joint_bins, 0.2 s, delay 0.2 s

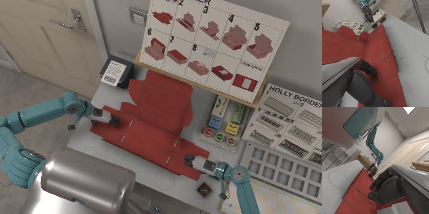R joints 28 63 -46 105 133 -53 -94, 358 -181 941, 6 53 -85, -3 85 53, 4, tips 15 37 124, 21 57 125, 4 56 125. L joints 22 59 -39 115 73 -53 -31, 375 223 877, 1 0 -100, -41 91 0, 72, tips 15 -3 125, 21 -91 125, 4 -91 125. Torso joints 361. Base. Camera 24 -215 2281, 35 17 -92, 44 -90 0

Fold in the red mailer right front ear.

101 143 127 150 140 156 92 12 128 128 128 128 128 128 128 128 128 129 129 128 129 128 127 129 190 128 128 128 128 128 128 128 128 128 126 128 128 128
